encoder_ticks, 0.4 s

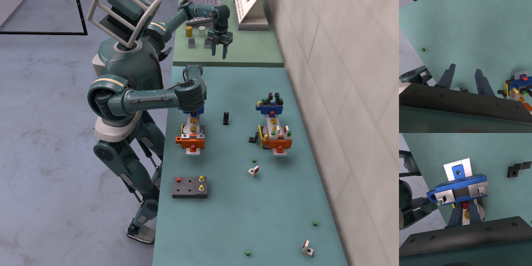R joints 108 4 -105 114 -78 71 2, 285 50 108, -1 0 -100, 97 25 -1, 15. L joints 99 79 -75 123 -76 108 -60, 336 338 228, 1 0 -100, 96 -28 1, 47. Torso joints 405. Base. Camera 581 -1073 1110, -16 69 -70, 97 24 2
3274,2089,859,3345,1158,2854,2067,15,3170,2950,1192,3447,1188,3276,1366,47,405,0,0,2048

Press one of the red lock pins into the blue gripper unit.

3264,2085,847,3344,1144,2846,2071,0,3170,2950,1192,3447,1187,3276,1366,47,405,0,0,2048
